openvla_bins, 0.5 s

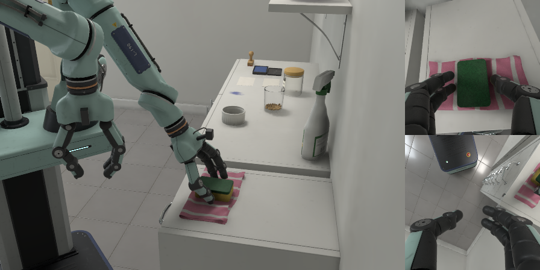R -237 70 915, 0 90 43, 97 -10 20, 40, tips 0 -32 176, 15 31 178, -15 31 178. L 29 133 1138, 50 81 32, -27 49 -83, 76, tips 0 50 177, 15 -48 178, -15 -49 179. Camera 1501, 0 -90 -43

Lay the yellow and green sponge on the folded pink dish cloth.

128 128 128 128 128 128 68 128 128 128 128 128 128 128 128 128 126 118 123 128 128 128 142 128 128 128 128 129 128 128 129 128
